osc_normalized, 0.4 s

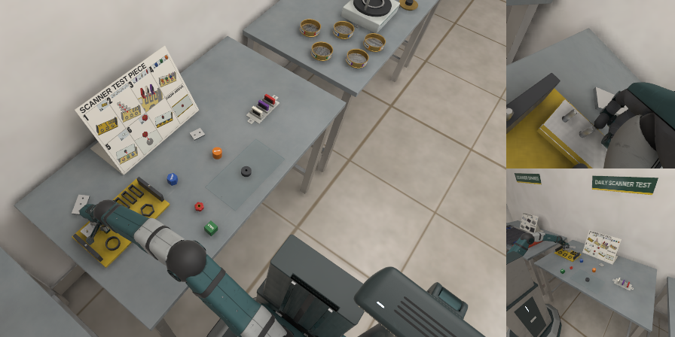R 89 -717 18, 0 2 -100, 2 -100 -2, 31, tips 16 15 107, 16 79 107, 6 43 73. Base. Camera 250 5 1301, -45 -29 -85, -60 80 5

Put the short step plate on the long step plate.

[0.001, 0.005, 0.110, 0.000, 0.000, 0.000, 0.36, 0.000, 0.000, 0.000, 0.000, 0.000, 0.000, 0.000, 0.000, 0.000, 0.000, 0.000, 0.000]
